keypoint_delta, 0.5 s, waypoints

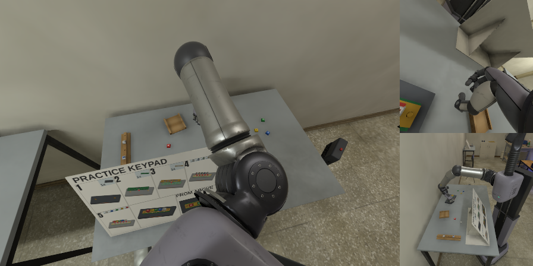R 7 612 430, -1 100 0, -31 0 -95, 11, tips 14 23 91, 14 56 92, 5 36 63, -8 34 56. Base. Head -50 60. Camera 676, 0 86 51, 100 0 0

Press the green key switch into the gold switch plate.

R609511553492499506511500494t500500500i500500500m500500500r500500500 B500500500
